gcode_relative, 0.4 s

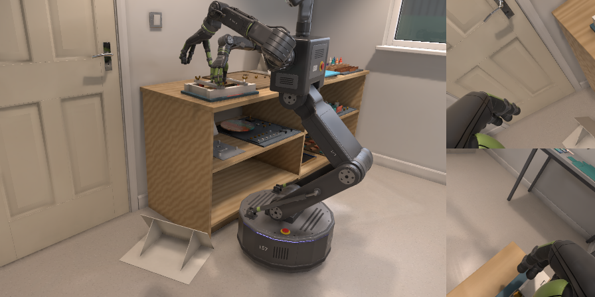R 384 84 915, -14 -2 -99, -15 99 0, 34, tips 13 40 125, 21 89 125, 4 89 125, -13 54 120, -29 91 108. L 283 432 1057, 0 0 -100, -100 0 0, 96, tips 15 12 123, 21 -106 124, 4 -106 125, -13 -107 122, -28 -104 102. Base. Camera -586 1580 1254, 50 -78 -37, -83 -55 3

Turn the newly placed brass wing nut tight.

T1 G91 G1 X-0.3 Y4.5 Z-0.7 A-0.1 B0.1 C-15.4 S21.2
T1 M100 (thumb) 5.6 3.8 -2.1
T1 M100 (ring) 2.9 -10.4 -5.4
T2 G91 G1 X-0.2 Y0.4 Z-0.1
